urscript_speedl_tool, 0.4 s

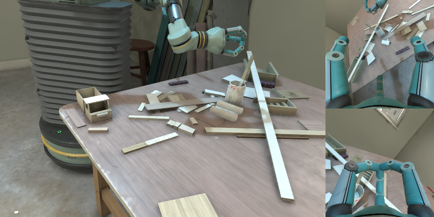R 308 161 816, 98 -2 19, 19 -1 -98, 0, tips 0 -8 134, 7 3 134, -5 3 134. L 92 122 1172, 48 48 -74, -87 12 -48, 142, tips 0 82 147, 71 -41 147, -71 -41 147. Camera 437, 4 49 87, 100 -8 0

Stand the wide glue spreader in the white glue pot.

speedl(in_tool([-0.007, 0.029, -0.053, -0.14, -0.30, 0.27]), a=5) # right
rq_move(184) # right
set_thumb([0.000, -0.061, 0.006]) # right
set_index([0.064, 0.039, 0.008]) # right
set_middle([-0.066, 0.039, 0.007]) # right
speedl(in_tool([0.000, 0.000, 0.000, 0.00, 0.00, 0.00]), a=5) # left
rq_move(0) # left
set_thumb([0.000, 0.000, 0.000]) # left
set_index([0.000, 0.000, 0.000]) # left
set_middle([0.000, 0.000, 0.000]) # left
